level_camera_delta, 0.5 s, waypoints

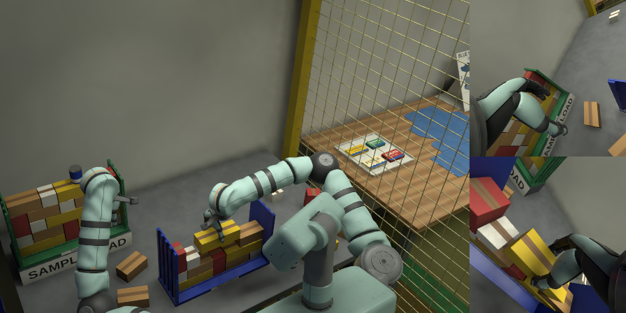R 1 1024 1046, 22 97 -7, -50 18 85, 46, tips 13 9 105, 18 67 105, 3 68 105. L -278 911 996, 1 100 1, 13 1 -99, 63, tips 13 -2 105, 18 -77 105, 3 -77 105. Base. Camera 1188, 3 58 82, 100 -5 0

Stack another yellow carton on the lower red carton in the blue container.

R500538500500500500485t501517498i500489499m500493499 L500500500500500500501i500500500m500500500 B500500500
